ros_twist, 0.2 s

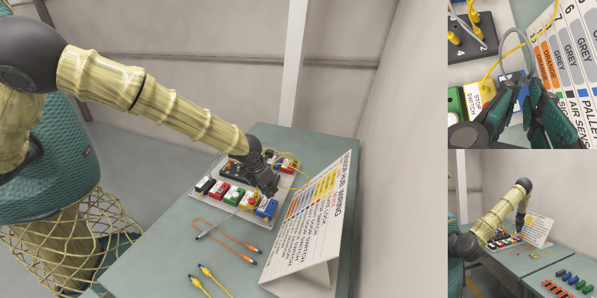R 926 -242 986, 39 19 -90, 43 -90 -1, 14. Base. Camera 750 -790 1510, 3 85 -52, 100 -7 -5

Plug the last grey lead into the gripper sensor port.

twist: {linear: {x: 0.019, y: 0.007, z: -0.091}, angular: {x: 0.02, y: -0.04, z: 0.02}}
gripper: {position: 0.000}
cmd_vel: {linear: {x: 0.000, y: 0.000}, angular: {z: 0.00}}
